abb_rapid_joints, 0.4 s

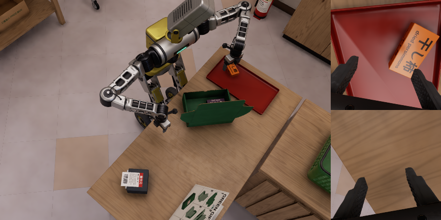R joints 114 81 -121 124 -90 82 -47, 336 -335 871, 0 0 -100, 100 0 0, 60. L joints 108 78 -106 135 -86 88 -131, 303 278 907, 0 -1 -100, 12 99 -1, 84. Torso joints 348. Base. Camera 817 -807 2448, -31 32 -90, 65 76 5
T_ROB_R: MoveAbsJ [114.4,80.8,-120.9,124.3,-90.4,82.4,-47.4], vmax, fine, tool0;
T_ROB_R: g_MoveTo 60.4;
T_ROB_L: MoveAbsJ [108.3,78.0,-106.1,135.2,-85.8,88.3,-130.5], vmax, fine, tool0;
T_ROB_L: g_MoveTo 83.6;
Set_torso [347.8];
Set_base [0.0,0.0,0.0];

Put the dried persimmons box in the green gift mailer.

T_ROB_L: MoveAbsJ [104.9,88.6,-107.4,133.0,-91.4,87.9,-155.7], vmax, fine, tool0;
Set_base [-0.1,-0.1,0.0];
